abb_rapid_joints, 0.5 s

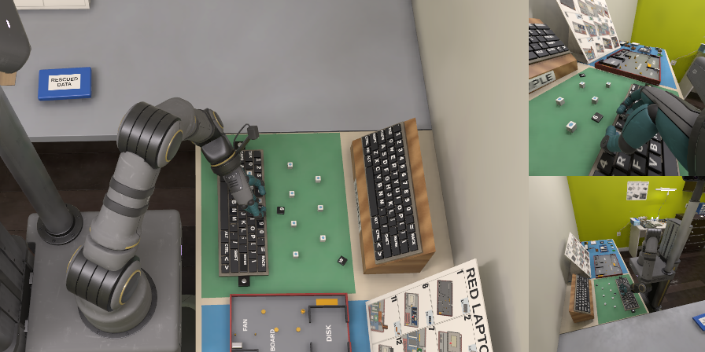R joints -61 40 2 112 128 -66 24, 353 225 25, 60 0 -80, 0 -100 -1, 15, tips 14 20 91, 14 59 92, 6 37 62. Torso joints 529. Base. Camera 274 -389 1443, 5 43 -90, 100 -4 4
MoveAbsJ [-61.1,40.5,1.7,111.7,128.3,-65.7,24.3], vmax, fine, tool0;
g_MoveTo 14.9;
Set_thumb [14.4,20.3,90.7];
Set_index [14.0,58.9,91.9];
Set_middle [5.7,36.8,62.3];
Set_torso [529.3];
Set_base [0.0,0.0,0.0];

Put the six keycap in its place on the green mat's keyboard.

MoveAbsJ [-58.2,45.5,0.2,105.8,129.3,-66.4,23.0], vmax, fine, tool0;
g_MoveTo 11.5;
Set_thumb [14.4,22.4,90.8];
Set_index [14.0,56.7,91.9];
Set_middle [4.7,36.8,62.3];
Set_base [0.1,0.0,0.0];
